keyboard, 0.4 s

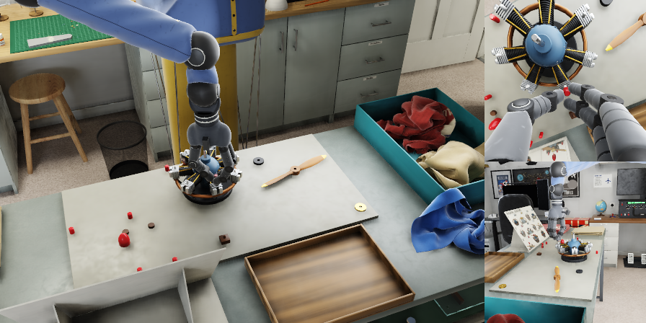R -86 880 1055, 5 100 1, 99 -5 -12, 1, tips 0 -12 177, 15 15 179, -15 8 176. Base. Camera 1014, -1 62 78, 100 1 0

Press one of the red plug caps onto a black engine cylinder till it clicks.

> a1 f9 w2 i1 x1
